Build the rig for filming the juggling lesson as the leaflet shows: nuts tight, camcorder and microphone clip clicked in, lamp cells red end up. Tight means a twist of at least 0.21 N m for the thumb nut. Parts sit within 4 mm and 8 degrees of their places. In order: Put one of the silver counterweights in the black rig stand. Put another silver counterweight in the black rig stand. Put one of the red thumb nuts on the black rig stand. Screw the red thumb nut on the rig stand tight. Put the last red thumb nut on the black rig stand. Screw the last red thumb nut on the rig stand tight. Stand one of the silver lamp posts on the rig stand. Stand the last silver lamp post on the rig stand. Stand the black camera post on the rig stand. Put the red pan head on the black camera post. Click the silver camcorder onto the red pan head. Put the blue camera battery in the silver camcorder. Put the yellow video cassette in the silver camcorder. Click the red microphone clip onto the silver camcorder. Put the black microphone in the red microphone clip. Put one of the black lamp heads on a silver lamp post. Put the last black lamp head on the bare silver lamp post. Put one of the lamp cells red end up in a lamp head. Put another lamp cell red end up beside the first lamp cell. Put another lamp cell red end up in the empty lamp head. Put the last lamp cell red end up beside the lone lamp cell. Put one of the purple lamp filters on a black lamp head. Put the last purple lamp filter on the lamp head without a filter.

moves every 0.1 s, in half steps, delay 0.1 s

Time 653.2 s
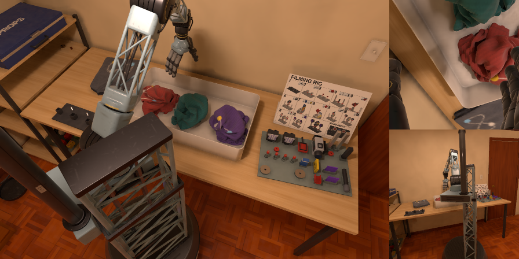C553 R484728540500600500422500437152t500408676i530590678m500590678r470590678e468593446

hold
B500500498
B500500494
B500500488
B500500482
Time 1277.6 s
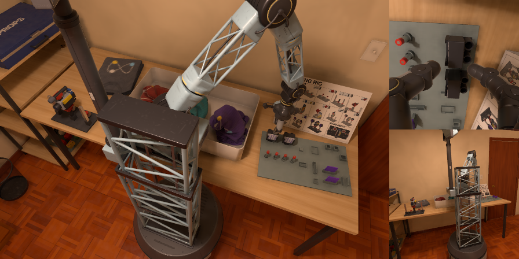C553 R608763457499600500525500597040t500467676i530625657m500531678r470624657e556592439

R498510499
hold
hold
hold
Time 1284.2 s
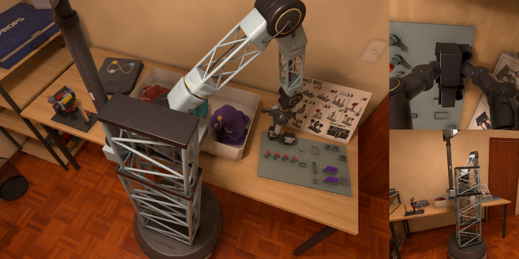C553 R608769458502600508523492597027t500470675i530597675m500520682r470596675e561595432

hold
hold
hold
hold
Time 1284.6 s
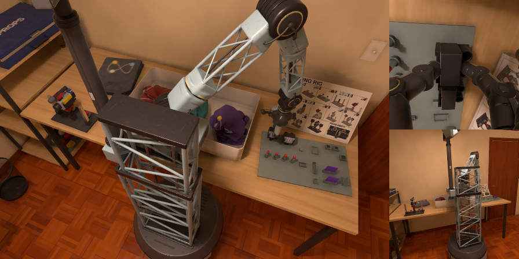C553 R608770458502600509523491597027t500470675i530595676m500520682r470595676e563596431

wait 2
R499502502
R498504504
R498506504
R499508502
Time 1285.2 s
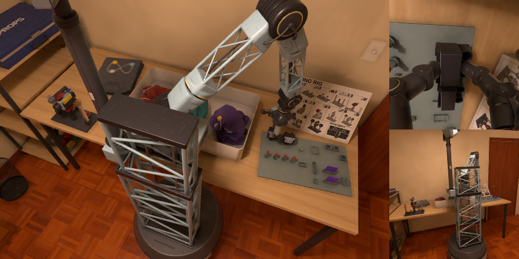C553 R608770458502600509523491597027t500470675i530595676m500520682r470595676e563596431

R502510501
R502510501
R500512500
R498512499
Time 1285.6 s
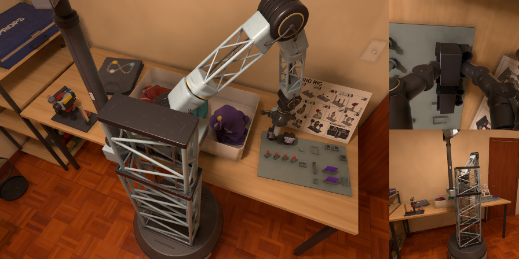C553 R608772459502600509523491597027t500470675i530595676m500520682r470595676e565598432

R501510498
R500508500
R500506500
R500504500
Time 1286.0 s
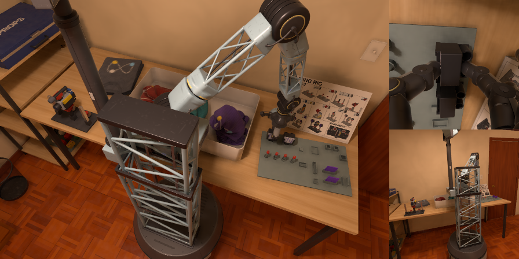C553 R608775459502600509523491597027t500470675i530595676m500520682r470595676e566599432

R500504500
hold
R500500500
hold
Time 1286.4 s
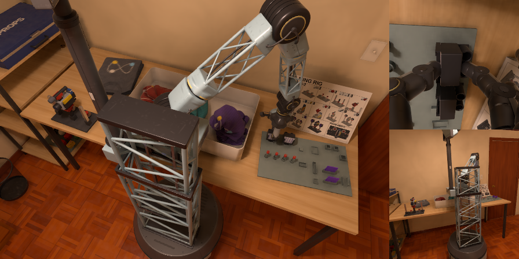C553 R608775459503600509523491597027t500470675i530595676m500520682r470595676e567600432

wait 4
Rt500521493i500499500
Rt500518495i500504498m500466482r500504498
Rt500509498i500515492m500485490r500517491
Rt500500501i500523487m500504495r500521488
Rt500498501i500520487m500508496r500521486
Rt500498501i500515489m500508498r500515489
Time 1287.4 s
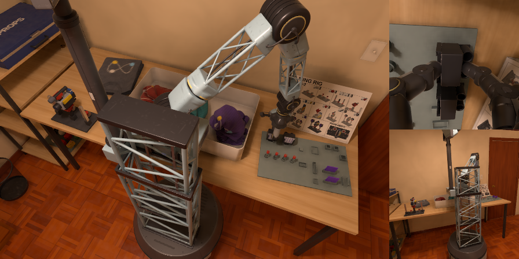C553 R608775458502600509523491597029t500470675i530610669m500523680r470609669e567600432

Rt500498500i500505495m500508499r500509492
Rt500499500i500505496m500503500
Ri500505496
Rm500499501
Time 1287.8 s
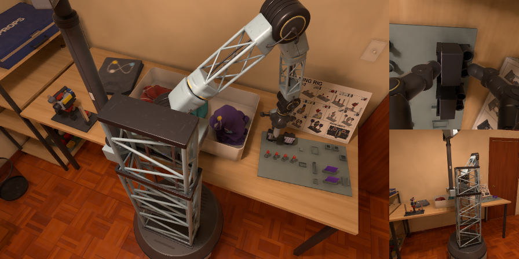C553 R608775459503600509523491597040t500468676i530619662m500531677r470623658e567600432

hold
Rm500499500
Ri500501499
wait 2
Rt500497500m500503500
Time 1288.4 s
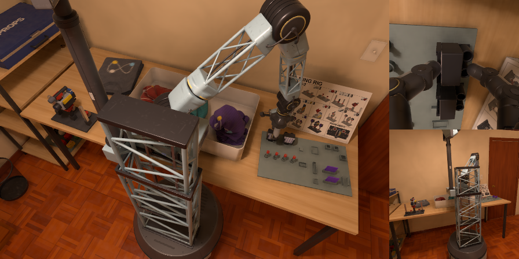C553 R608775459503600509523491597038t500468676i530625657m500530678r470624657e567600432

Rt500494500m500506500
Rt500492500m500508500
hold
Rt500496500
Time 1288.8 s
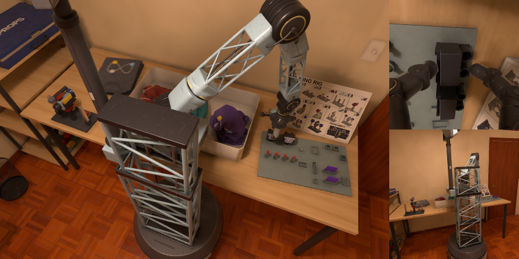C553 R608775459503600509523491597051t500462676i530625657m500536678r470624657e567600432

hold
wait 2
R499500502497500501500
R500502504492500503500
R503504508488500503500
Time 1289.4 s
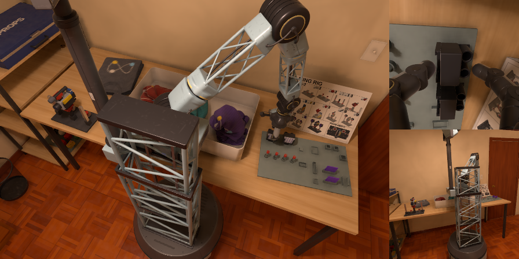C553 R608775459502600508523492597055t500460676i530625657m500538678r470624657e566600433

R502508505
R500510500
R500512496
R501512498
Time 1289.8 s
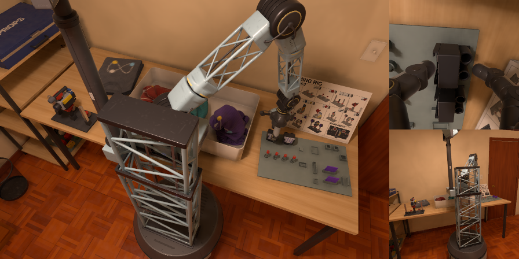C553 R609777459501600503523497597055t500460676i530625657m500538678r470624657e566601440

R500512500
R498512499
R498512499
R497510501
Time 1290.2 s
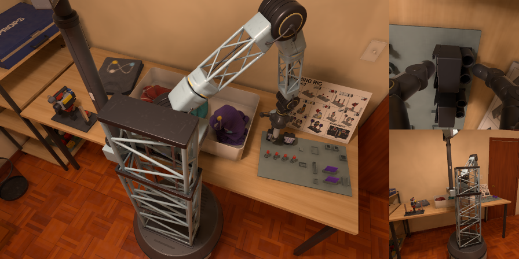C553 R609780459501600503523497597055t500460676i530625657m500538678r470624657e567603440

R499506502
R499504502
R500502500
hold
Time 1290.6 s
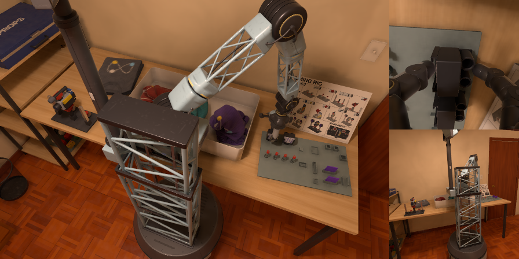C553 R608781460501600503523497597055t500460676i530625657m500538678r470624657e568604441

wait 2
Rt500502500m500499500
Rt500505500m500495500
hold
Rt500505500m500495500
Rt500505500m500495500
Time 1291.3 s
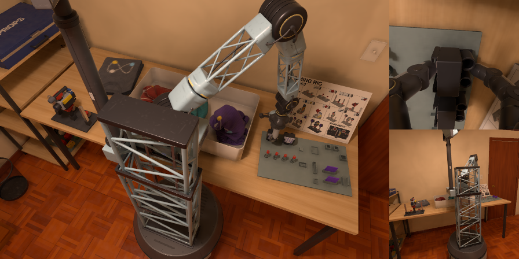C553 R608781459501600503523497597049t500463676i530625657m500535678r470624657e568604441

Rt500505500m500495500
Rt500505500m500495500
Rt500503499m500496499
Rt500510497i500496504m500485495r500498502
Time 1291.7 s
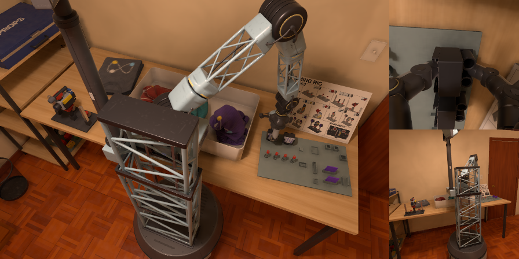C553 R608781459501600503523497597040t500467676i530625657m500531678r470624657e568604441

Rt500516495i500493506m500475491r500496504
Rt500519494i500493506m500471490r500493506
Rt500520494i500492506m500472490r500492506
Ri500492506r500492506
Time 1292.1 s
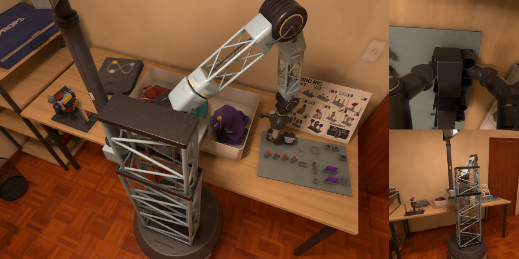C553 R608781459501600503523497597036t500468676i530619662m500528677r470621660e568604441

Ri500492506r500492506
Ri500492505r500492505
Ri500492505r500492505
Ri500494504r500492505
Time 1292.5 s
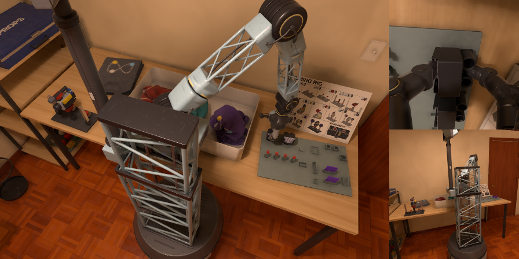C553 R608781459501600503523497597036t500469676i530609669m500528677r470610668e568604441

Ri500493504r500492504
Ri500496502r500492504
Rr500493504
Ri500498501r500495503
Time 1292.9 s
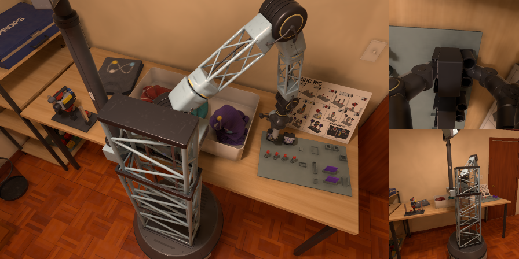C553 R608781459501600503523497597036t500469676i530601674m500528677r470600673e568604441

hold
Ri500497501r500498501
hold
R500496500
R500494500i500497501
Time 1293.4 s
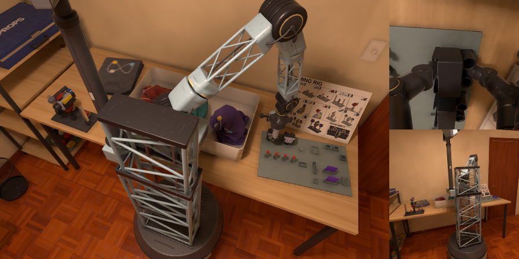C553 R608781459501600503523497597036t500469676i530597675m500528677r470595676e568604441

R502492501
R502490501
R502486501
R499478502
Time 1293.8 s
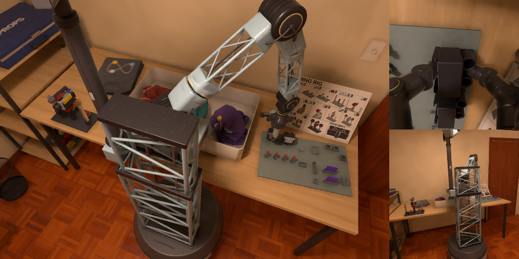C553 R609779459501600503523497597036t500469676i530595676m500528677r470595676e568603441

R499470502
R500462500
R501452498
R499444497
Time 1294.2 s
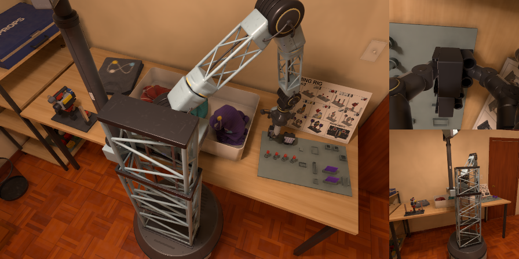C553 R609773460501600503523497597036t500469676i530595676m500528677r470595676e564599440

R498458499
hold
hold
hold
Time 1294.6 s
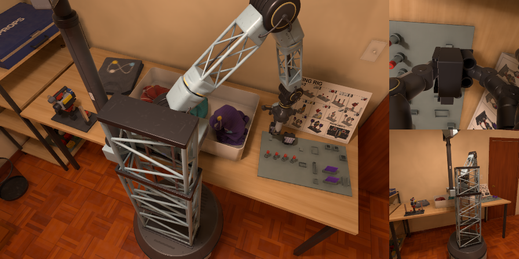C553 R609766459501600503523497597036t500469676i530595676m500528677r470595676e559594438

R498486499
R498470499
R498450499
R498434499
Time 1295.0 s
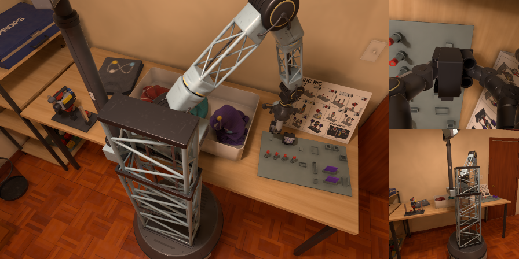C553 R609763459501600503523497597036t500469676i530595676m500528677r470595676e557592437

R500416504
R499400506499500502500
R489380508
R479366512
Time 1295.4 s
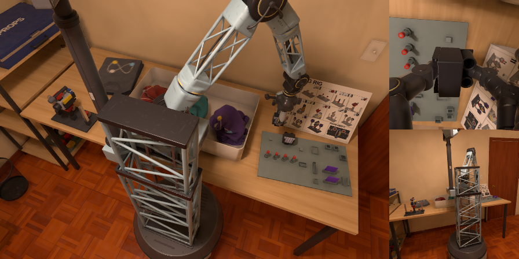C553 R608745460501600503523497597035t500469676i530595676m500528677r470595676e546583433

R456364541
R433376575499502502500
R397420604499502502500
R366466613499502502500
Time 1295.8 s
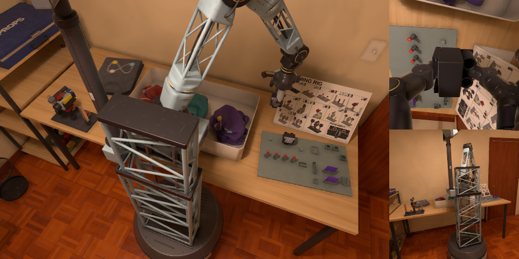C553 R598718470501600503524497597035t500469676i530595676m500528677r470595676e524571430

R341494610499504502500
R331496603
R325494593502502501500
R325496587502502501500
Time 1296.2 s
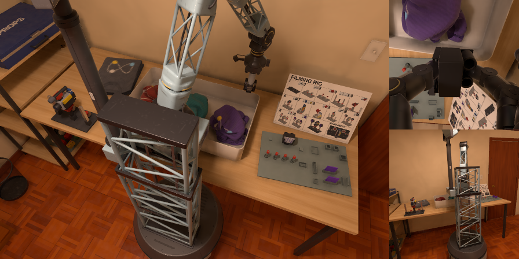C553 R566716492502600502526497597035t500469676i530595676m500528677r470595676e508566433

R327498584501502503500
R328498582501502503500
R327500579501502503500
R326502576501504503500
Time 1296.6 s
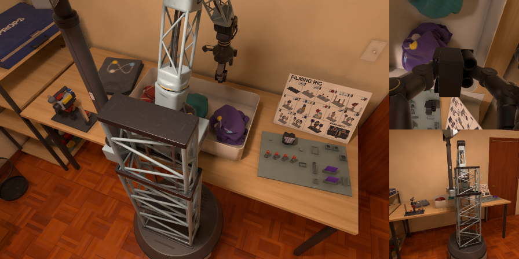C553 R531715509502600503528497596035t500469676i530595676m500528677r470595676e495564434

R326504572
R327504566501502503500
R325500556503502504500
R324498549
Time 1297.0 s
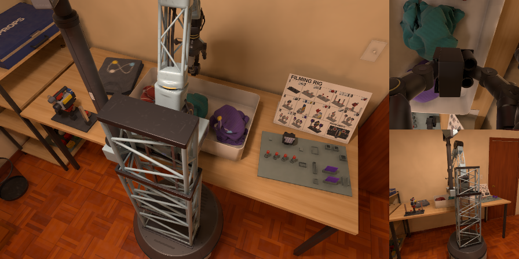C553 R495716523502600502530497595035t500470676i530595676m500528677r470595676e489565440

R323500542501502503500
R323504537501504503500
R321502532
R318496524501502503500
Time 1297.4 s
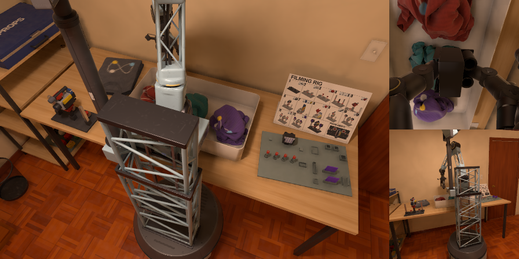C553 R459716532502600503532497595034t500470676i530595676m500528677r470595676e481567448

R316494514501502503500
R317498503
R318502495501502503500e444524547
R320504487
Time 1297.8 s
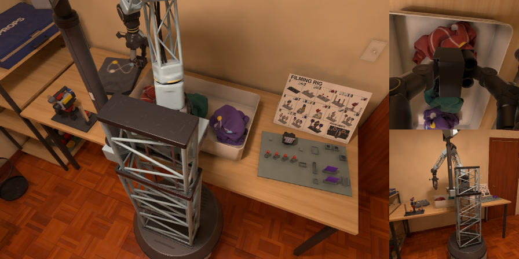C553 R422716534502600503533497594034t500470676i530595676m500527677r470595676e471570458

R322506483501502503500
R318506477501502503500
R313504473501504503500
R310502471
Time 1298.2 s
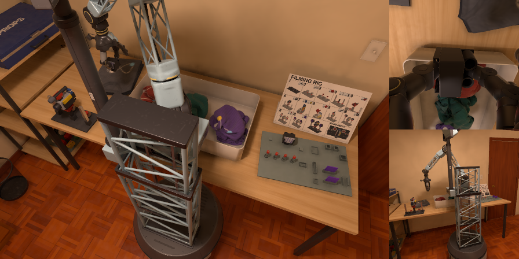C553 R384717531502600503535497593034t500470676i530595676m500527677r470595676e456577467

R308500470502502501500
R308500470502502501500
R311500469501502503500e391566523
R314502462501502503500
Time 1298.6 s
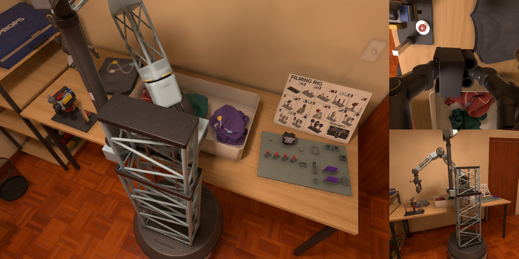C553 R345717525502600503537496593034t500470676i530595676m500527677r470595676e433588473

R324502451
R347504431
R381512421501500503500
R419536433
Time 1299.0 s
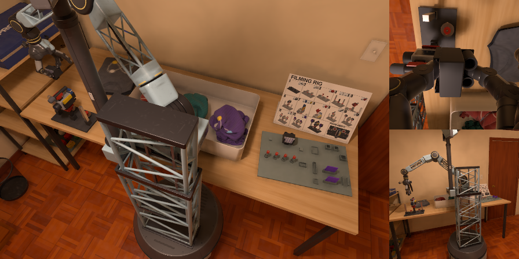C553 R311718513502600503538496592033t500470676i530595676m500527677r470595676e411602474

R447560453
R475572479
R492566494e482528514
R503548504
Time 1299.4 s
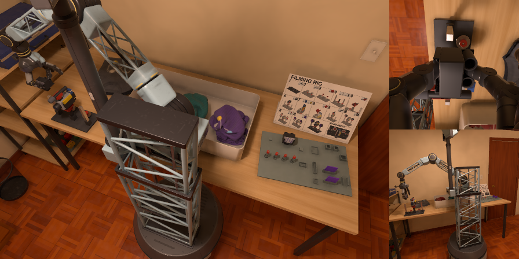C553 R300730505502600503538496592033t500470676i530595676m500527677r470595676e399610471

R502532505
R502516501
R503506499
hold
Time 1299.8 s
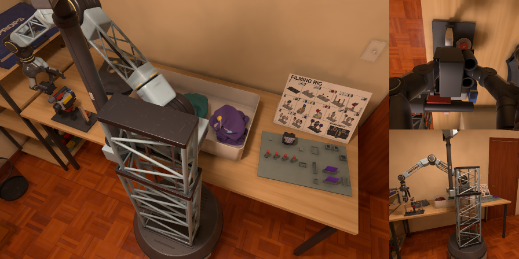C553 R300736505501600503538497592033t500470676i530595676m500527677r470595676e398614473

hold
R497500501
R495506502t500515495m500477492r500499500
R487512505t500514496m500479493
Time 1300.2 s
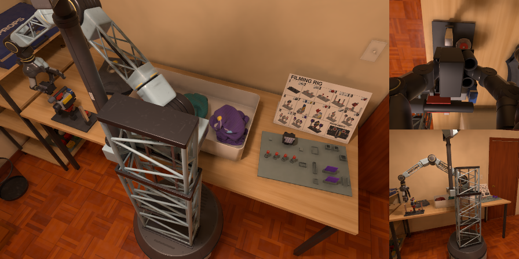C553 R300736506501600503538497592033t500470676i530595676m500527677r470595676e398614473

R481516507t500513496m500480493
R480518506503500499500m500481494
R481518502t500512496
R487514500m500482494
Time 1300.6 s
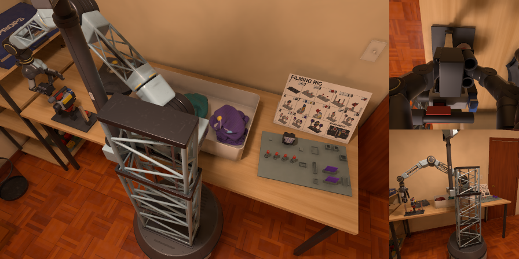C553 R297740507502600504538496592034t500470676i530595676m500527677r470594676e394618474

R494512499
hold
hold
Rt500511496
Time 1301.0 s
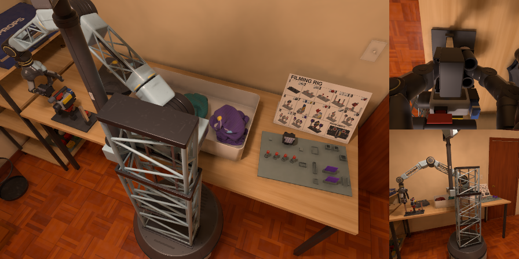C553 R295742507502600504538495592034t500470675i530595676m500527677r470594676e392620474

hold
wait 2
R500500500
R499502502
hold
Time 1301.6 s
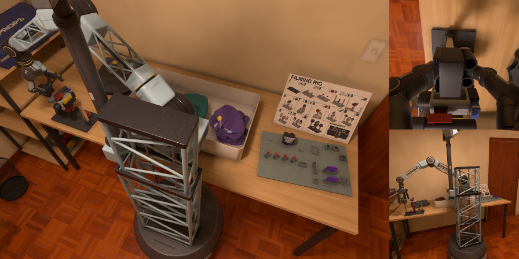C553 R295742507501600504538495592034t500470675i530595676m500527677r470594676e392620474

R500504500
R501504498
R501506498
R500508500
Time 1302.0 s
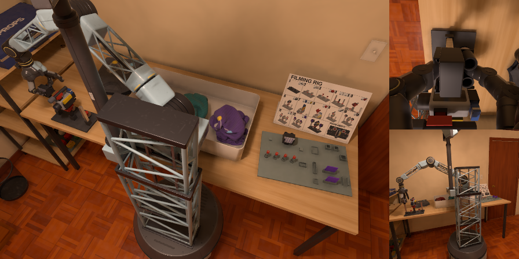C553 R295743507502600504538495592034t500470675i530595676m500527677r470594676e392621474

R500510500
R500512500
R503512499
R503512499
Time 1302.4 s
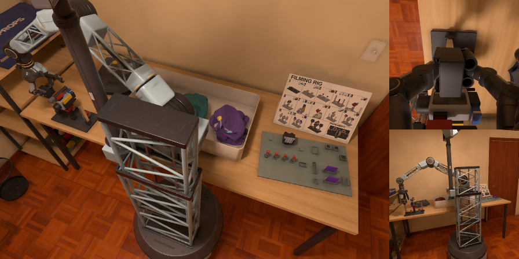C553 R295745507501600504538495592034t500470675i530595676m500527677r470594676e391622474

R501510498
R501508498
R500506500
R500504500
